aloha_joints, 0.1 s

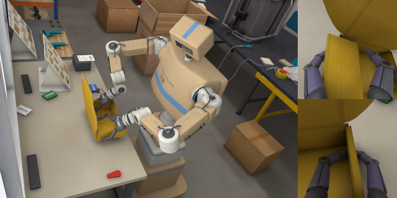R joints 78 21 -107 106 -66 -64 -86, 476 -173 815, 72 -3 -70, -19 -97 -15, 3, tips 0 -4 141, 0 16 144. L joints 76 24 -97 111 -37 -56 -115, 479 49 879, 70 -35 -63, -4 -89 45, 99, tips 0 57 146, 0 -59 146. Torso joints 472. Base. Camera 862 961 1942, -44 -64 -62, -89 41 21
[1.331, 0.427, -1.691, 1.929, -0.652, -0.977, -2.004, 0.78, 0.000, 0.057, 0.146, 0.000, -0.059, 0.146, 1.368, 0.375, -1.869, 1.853, -1.156, -1.109, -1.495, 0.03, 0.000, -0.004, 0.141, 0.000, 0.016, 0.144, 0.472, 0.000, 0.000, 0.000]

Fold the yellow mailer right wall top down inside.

[1.318, 0.542, -1.748, 1.984, -0.348, -0.902, -2.165, 0.72, 0.000, 0.053, 0.146, 0.000, -0.053, 0.146, 1.361, 0.378, -1.916, 1.857, -1.055, -1.139, -1.543, 0.00, 0.000, 0.006, 0.136, 0.000, -0.010, 0.132, 0.471, 0.000, 0.000, 0.000]
